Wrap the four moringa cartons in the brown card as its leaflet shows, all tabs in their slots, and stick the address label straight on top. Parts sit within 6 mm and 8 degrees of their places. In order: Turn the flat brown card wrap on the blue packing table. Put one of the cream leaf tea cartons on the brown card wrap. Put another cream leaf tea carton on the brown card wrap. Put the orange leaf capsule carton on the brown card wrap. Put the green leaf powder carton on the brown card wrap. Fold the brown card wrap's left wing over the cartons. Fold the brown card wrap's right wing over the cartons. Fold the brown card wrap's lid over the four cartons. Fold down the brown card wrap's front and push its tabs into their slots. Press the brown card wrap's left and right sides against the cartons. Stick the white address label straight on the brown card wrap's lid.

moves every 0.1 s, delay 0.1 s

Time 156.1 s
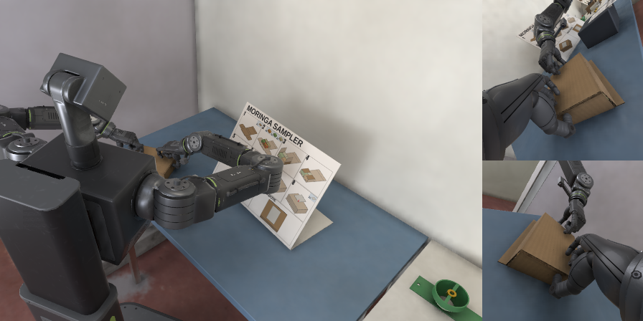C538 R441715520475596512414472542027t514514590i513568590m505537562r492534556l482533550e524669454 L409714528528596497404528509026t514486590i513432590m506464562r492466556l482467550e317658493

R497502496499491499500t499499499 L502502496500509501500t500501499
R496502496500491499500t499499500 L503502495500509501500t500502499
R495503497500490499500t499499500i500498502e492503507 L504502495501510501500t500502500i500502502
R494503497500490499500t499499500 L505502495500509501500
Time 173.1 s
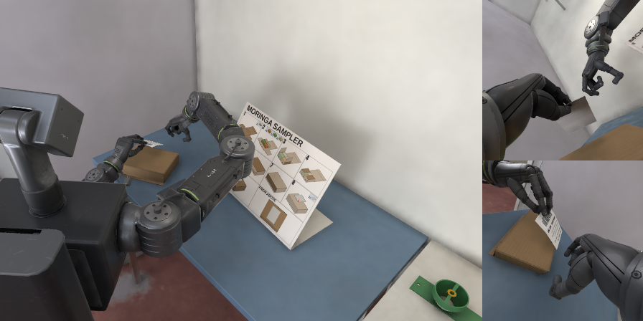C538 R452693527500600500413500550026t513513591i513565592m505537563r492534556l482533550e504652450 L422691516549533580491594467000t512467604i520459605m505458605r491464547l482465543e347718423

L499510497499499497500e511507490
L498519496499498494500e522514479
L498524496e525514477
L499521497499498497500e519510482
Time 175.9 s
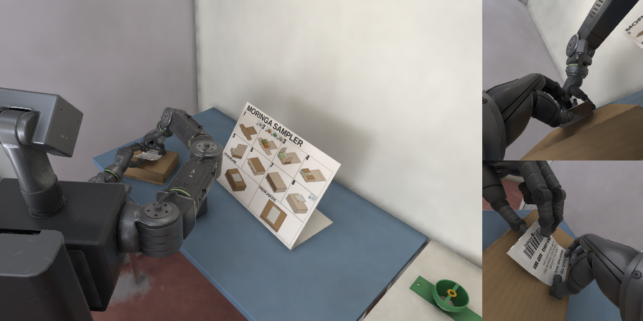C538 R427713531500600500409500541025t513513590i514565591m505537563r492534556l482533550e482662458 L421702514549543576494589455032t512486604i521442605m505441605r491466550l482466546e343718421

Lt502510499r500500503l500500502
Ri499502502 Lt502505499i500499500r500501502l500500501
Lt502501500r500500502l500500501
Ri499503502 Lt502498500r500500502
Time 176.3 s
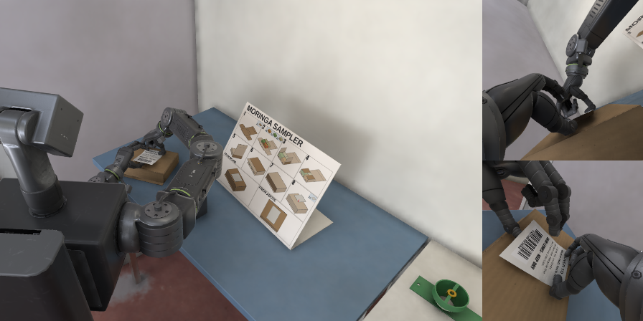C538 R427713531500600500409500540025t513513590i513565591m505537563r492534556l482533550e482662458 L421702515549542576494589455044t512494603i520438606m505438605r492467554l481467548e344718421

Rt501501501 Lt502497501l501500501
L499500500t500493501
Lt499492501
Lt499493501
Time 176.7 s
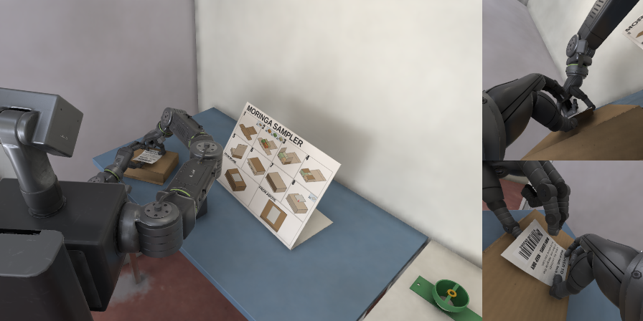C538 R427713531499600500409499541025t513513590i513565591m505537563r492534556l482533550e482662458 L421702514549542576494589455038t513488604i520438606m505438605r492466555l482467549e343718421

Ri499504502 Ll500501501
Lt500498500
hold
hold
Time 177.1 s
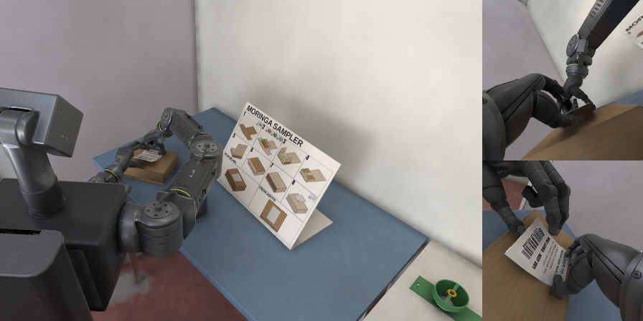C538 R427713531499600500409499541025t513513590i513565591m505537563r492534556l482533550e482662458 L421702514549542576494589455034t513484605i520438606m505438605r492467555l482468550e343718421

hold
L499500498
Rt502500501 L499500496
L498500494
Ri499505503 L498499493
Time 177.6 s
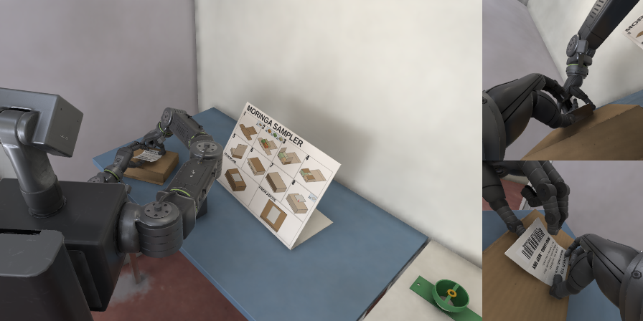C538 R427713531499600500409499541025t513513590i513565591m505537563r492534556l482533550e482662458 L421702514549542576494589455034t513484605i520438606m505438605r492467555l482468550e343718420

L498499493
L498500493
L498500493
L498500493
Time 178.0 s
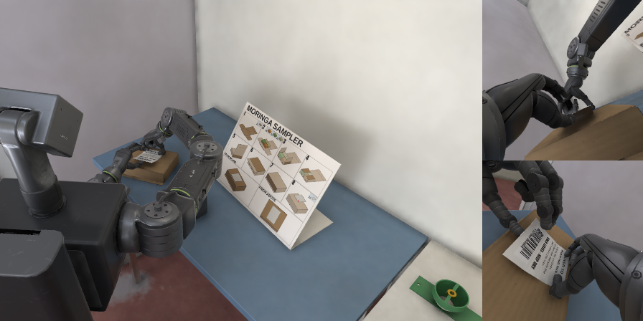C538 R427713531499600500409499540025t513514591i513565591m505537563r492534556l482533550e482662458 L420702511549542576494589455034t513484605i520438606m505438605r492467555l482468550e341719419

L498500494
L499500496
hold
hold
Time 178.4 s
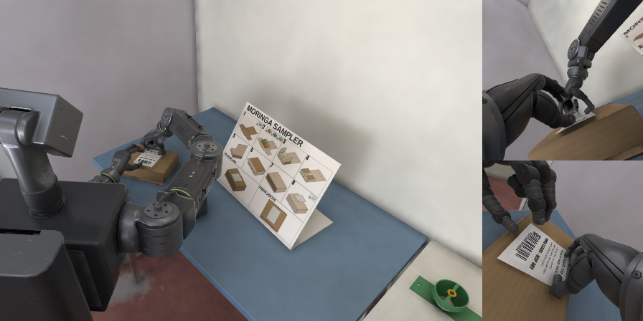C538 R427713531499600500409499540025t513514591i513565591m505537563r492534556l482533550e482662458 L420702510549542576494589455034t513484605i520438606m505438605r492467555l482468550e340719418

Rt501499500i498506502
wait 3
L500500500
Rt501499501
hold
L500500500
hold
Ri499507503
hold
R500503498 Lm500499500
R499494493499503499500 L498498494e499502496
R497485487499507499500t500499500 L497495488t500502500i500498500m500498500
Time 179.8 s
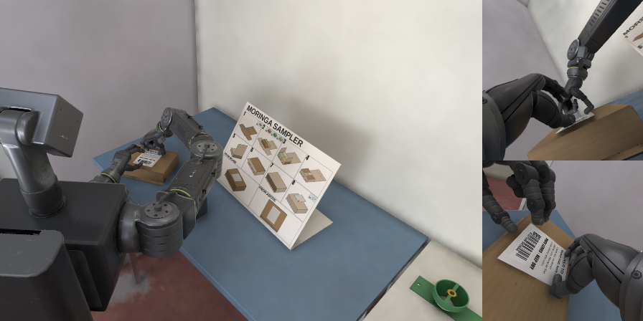C538 R427712531499600500409499541026t514513591i513566592m505537563r492534556l482533550e483662458 L420702510549542576494589455034t513484605i520438606m505438605r492467555l482468550e341719418

R495485479500512499500i499505501 L495492482
R493488473500516499500i500498499 L495488479m500498500
R493495469500518500500t499500500i501495498 L495484477t500503500i500497500m500497500
R493499470500518500500i501494498e521482493 L495481477t500502500i500498500m500498500
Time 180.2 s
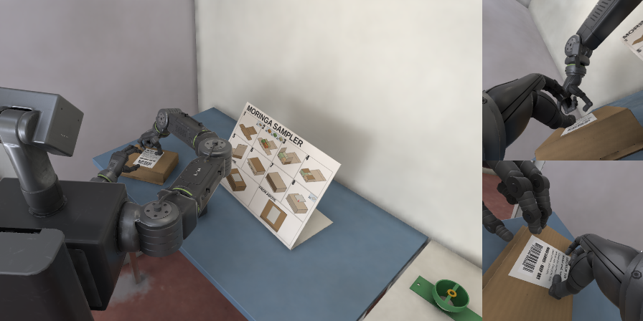C538 R425709524501600500415501553029t514513591i512570593m505537563r492534556l482533550e492656455 L418699504549543576494589455038t513486605i520436606m505435605r492467555l482468550e336719416

R494503476500514501500 L494479477t500505500i500495500m500496500
R496508482499509501500 L494478477t500502500i500498500m500499500
R498512489499505501500 L494477477t500506500i500495500m500495500
R499513495 L494478478t500502500i500498500m500498500
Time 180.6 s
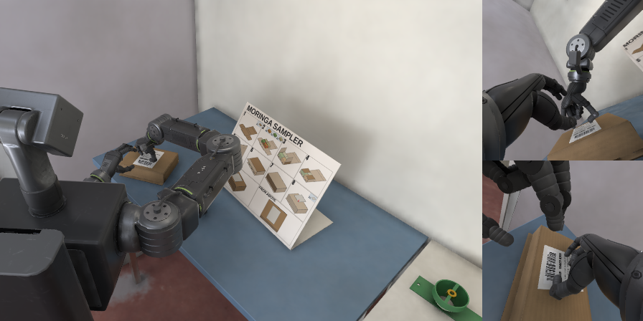C538 R423710517500600500425500566026t513513591i513565592m505537563r492534556l482533550e496654454 L416692497549543576494589454045t512489605i520432606m505432606r492467555l482468550e330717416

R500510498 L496485484t500507500i500493500m500493500
L498492491t500506500i500494500m500494500
Rt501501500
hold
